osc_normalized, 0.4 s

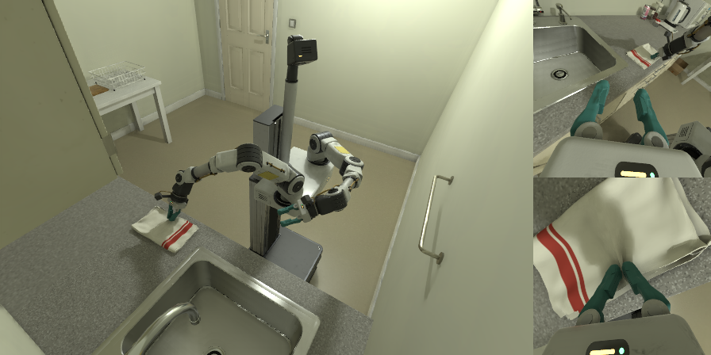R -314 -540 934, -12 -51 -85, -97 23 0, 2. L 155 -417 1113, -72 -60 -35, -65 76 4, 36. Camera 415 -995 1837, -38 66 -65, 85 52 3

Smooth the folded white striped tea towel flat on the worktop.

[-0.011, 0.014, 0.002, 0.000, 0.000, 0.000, 1.00, 0.000, 0.000, 0.000, 0.000, 0.000, 0.000, 0.01]
